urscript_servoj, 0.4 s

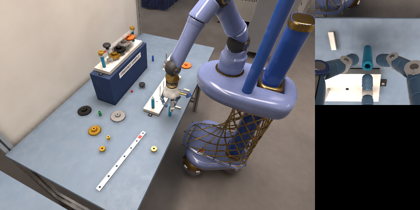R joints -61 35 -5 119 6 26 -11, 279 333 77, 0 0 -100, 46 89 0, 31, tips 0 -24 147, 20 12 146, -21 12 147. Torso joints 589. Base. Camera 14 1005 822, 32 -62 -71, -89 -45 0
servoj([-1.0562, 0.6175, -0.0786, 2.0711, 0.0980, 0.4596, -0.1924])
rq_move(199)
set_thumb([0.000, -0.024, 0.147])
set_index([0.020, 0.012, 0.146])
set_middle([-0.021, 0.012, 0.147])
set_torso([0.589])
set_base([0.000, 0.000, 0.0000])

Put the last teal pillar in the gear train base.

servoj([-1.0456, 0.6861, -0.0661, 2.0607, 0.1028, 0.3996, -0.1966])
rq_move(197)
